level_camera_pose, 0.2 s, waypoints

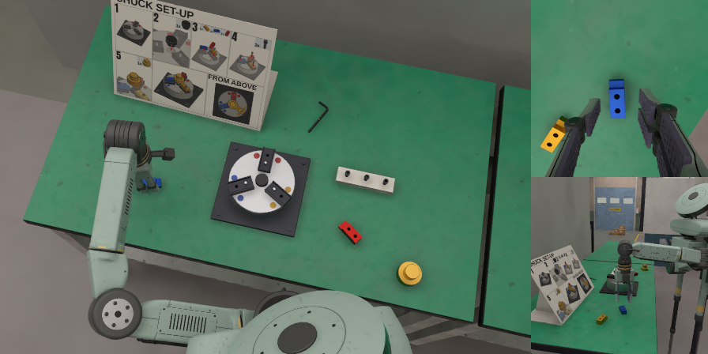R -277 1336 486, 1 100 0, 14 -1 -99, 48. Base. Camera 2256, 1 94 34, 100 -1 0
R431834371501600500514499401048 B500500500

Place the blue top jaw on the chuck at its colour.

R428837372500600500518500402048
